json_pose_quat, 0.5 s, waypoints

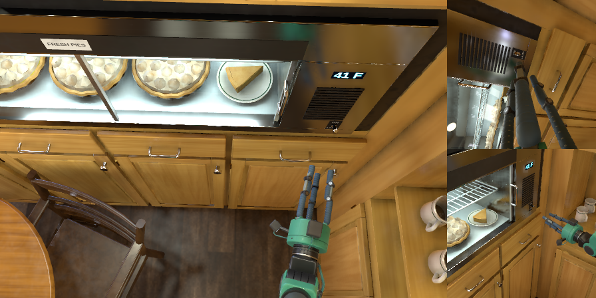R 791 -412 371, 97 -23 -4, -22 -84 -50, 42. Camera 488 -158 1349, 35 0 -94, 3 -100 1
{"arm": {"position": [0.791, -0.412, 0.371], "rotation": [0.099, -0.669, 0.265, -0.687], "gripper": 0.042}}

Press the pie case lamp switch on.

{"arm": {"position": [0.758, -0.389, 0.379], "rotation": [0.101, -0.669, 0.264, -0.687], "gripper": 0.096}}
